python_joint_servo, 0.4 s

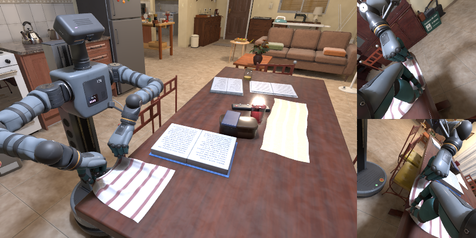R joints 88 72 -85 83 126 -84 -77, 409 -299 34, 0 2 -100, 4 100 2, 0, tips 15 31 123, 19 45 124, 6 45 62, -10 43 56, -22 42 51. L joints 85 3 -81 82 88 -60 -8, 403 -173 33, 0 -1 -100, -10 100 -1, 0, tips 15 -32 124, 18 -46 124, 7 -45 63, -10 -43 56, -22 -42 51. Torso joints 557. Camera 906 -600 568, -42 75 -50, 87 50 1
right.servo_j([1.531, 1.256, -1.475, 1.454, 2.198, -1.470, -1.352])
right.gripper.move(0.000)
right.move_thumb(0.015, 0.031, 0.123)
right.move_index(0.019, 0.045, 0.124)
right.move_middle(0.006, 0.045, 0.062)
right.move_ring(-0.010, 0.043, 0.056)
right.move_little(-0.022, 0.042, 0.051)
left.servo_j([1.477, 0.056, -1.411, 1.426, 1.535, -1.051, -0.138])
left.gripper.move(0.000)
left.move_thumb(0.015, -0.032, 0.124)
left.move_index(0.018, -0.046, 0.124)
left.move_middle(0.007, -0.045, 0.063)
left.move_ring(-0.010, -0.043, 0.056)
left.move_little(-0.022, -0.042, 0.051)
torso.move(0.557)

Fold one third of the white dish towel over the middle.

right.servo_j([1.565, 1.144, -1.471, 1.291, 2.194, -1.559, -1.287])
right.move_thumb(0.016, 0.044, 0.120)
right.move_index(0.020, 0.033, 0.118)
right.move_middle(0.006, 0.045, 0.063)
right.move_ring(-0.011, 0.044, 0.055)
left.servo_j([1.484, 0.060, -1.364, 1.326, 1.617, -1.108, -0.184])
left.move_thumb(0.016, -0.045, 0.120)
left.move_index(0.020, -0.033, 0.118)
left.move_little(-0.021, -0.041, 0.051)
